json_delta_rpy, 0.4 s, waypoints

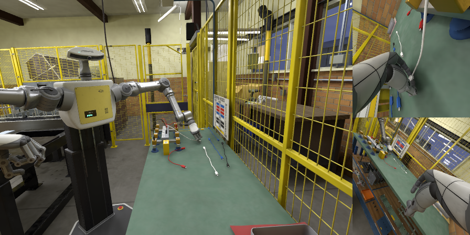R 549 -452 1127, 11 28 -96, 34 89 30, 12, tips 16 31 122, 18 71 124, 7 47 80, -11 43 72. L 481 616 856, 31 27 -91, -67 74 -1, 4, tips 17 -37 123, 18 -67 124, 7 -47 80, -11 -43 71. Base. Camera 1175 -564 1369, -60 77 -22, 80 60 -4

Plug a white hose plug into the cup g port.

{"right": {"position": {"x": 0.9, "y": 1.2, "z": 0.2}, "thumb": {"thumb_x": -0.2, "thumb_y": -0.2, "thumb_z": 0.1}, "index": {"index_x": -0.1, "index_y": 0.1, "index_z": 0.1}, "middle": {"middle_x": 0.0, "middle_y": 0.0, "middle_z": -0.4}, "ring": {"ring_x": -0.2, "ring_y": 0.6, "ring_z": -0.6}}, "left": {"position": {"x": -1.3, "y": 2.2, "z": 2.8}, "rotation": {"roll": 0.1, "pitch": 0.4, "yaw": 0.0}, "grip": 0.00, "thumb": {"thumb_x": 1.2, "thumb_y": -8.9, "thumb_z": -3.0}, "index": {"index_x": 1.7, "index_y": 8.1, "index_z": -3.5}, "middle": {"middle_x": 0.0, "middle_y": 0.0, "middle_z": -2.5}, "ring": {"ring_x": 0.5, "ring_y": 0.0, "ring_z": -2.0}}}
